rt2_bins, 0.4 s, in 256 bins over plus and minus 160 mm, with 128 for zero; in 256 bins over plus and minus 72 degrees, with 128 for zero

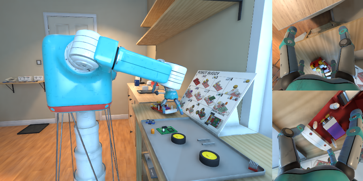R 492 -21 838, 0 -1 -100, 98 18 0, 85, tips 0 -50 123, 92 0 111, 0 48 123, -93 0 111. L 551 258 913, 0 0 -100, 96 27 0, 126, tips 0 73 123, 72 0 123, 0 -73 123, -72 0 123. Base. Camera 63 -761 1111, 27 95 -17, 96 -27 -1

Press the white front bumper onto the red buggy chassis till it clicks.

0 128 128 130 128 128 128 113 128 113 131 128 128 128 128 146 135 128 128 128 128 128 128 128 128 128 0 128 128 128 128 128 128 128 128 128 128 128 128 128 128 128
